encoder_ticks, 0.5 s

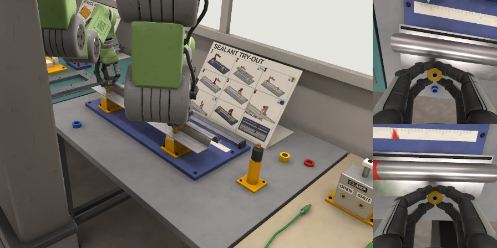R joints -47 0 71 18 35 -108 165, 408 150 130, 0 0 -100, 11 -99 0, 5, tips 18 -11 145, 18 10 145, -18 10 145, -18 -8 145. L joints 49 0 53 45 138 122 -171, 387 549 128, 0 0 -100, 17 -99 0, 0, tips 19 7 144, 18 -10 145, -18 -10 145, -18 11 145. Torso joints 847. Base. Camera -244 -629 693, 58 65 -49, 76 -65 5
1518,2046,2855,2256,2443,817,3926,5,18,-11,145,18,10,145,-18,10,145,-18,-8,145,2605,2049,2652,2561,3622,3432,104,0,19,7,144,18,-10,145,-18,-10,145,-18,11,145,847,0,0,2048

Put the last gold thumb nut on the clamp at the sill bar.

1517,2041,2857,2259,2441,819,3926,0,18,-3,142,19,-2,140,-17,-2,140,-17,2,141,2604,2050,2653,2559,3619,3435,98,0,18,2,141,18,1,140,-18,2,140,-18,-1,140,848,0,0,2048
